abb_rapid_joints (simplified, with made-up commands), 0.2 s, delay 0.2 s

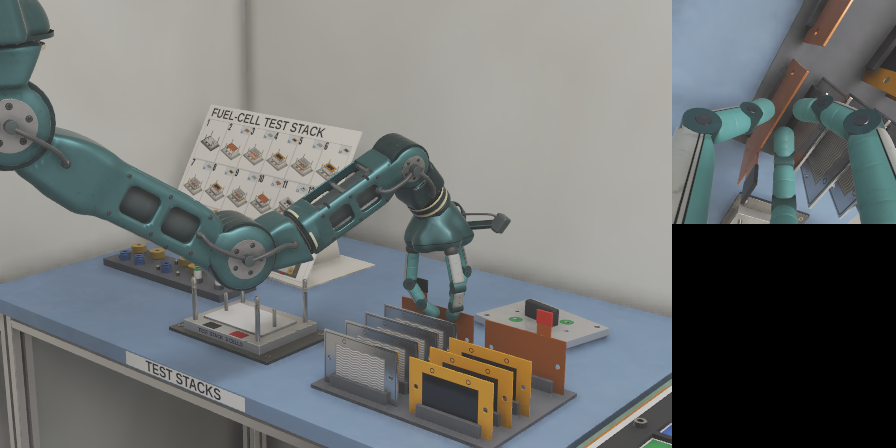R joints 3 49 69 8 -78 156, 688 -40 83, 6 -14 -99, -95 -32 -2, 20, tips 0 -18 153, 16 9 152, -16 9 153. Torso joints 635. Base. Camera -216 -1256 641, 49 83 -27, 86 -51 0
MoveAbsJ [3.5,49.1,69.3,8.5,-77.6,155.8], v10, fine, tool0;
g_MoveTo 19.6;
Set_thumb [0.0,-18.3,152.5];
Set_index [15.6,9.0,152.2];
Set_middle [-15.5,9.0,152.6];
Set_torso [635.0];
Set_base [0.0,0.0,0.0];

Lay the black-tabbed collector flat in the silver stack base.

MoveAbsJ [3.4,48.2,69.1,8.3,-76.1,155.5], v20, fine, tool0;
g_MoveTo 16.5;
Set_thumb [0.0,-15.3,152.5];
Set_index [13.6,8.0,152.2];
Set_middle [-12.5,7.0,152.6];
Set_base [0.1,0.0,0.0];
